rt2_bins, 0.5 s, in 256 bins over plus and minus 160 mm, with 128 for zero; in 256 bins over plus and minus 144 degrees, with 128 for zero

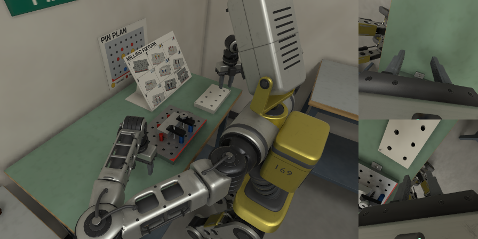R 311 -312 157, 0 0 -100, -60 -80 0, 36. L 331 253 88, 0 -1 -100, 96 28 0, 59. Base. Camera -36 541 740, 43 -60 -67, -80 -60 2

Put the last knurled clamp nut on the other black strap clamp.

0 128 128 128 128 128 128 171 97 205 113 128 128 146 125 128 128 128
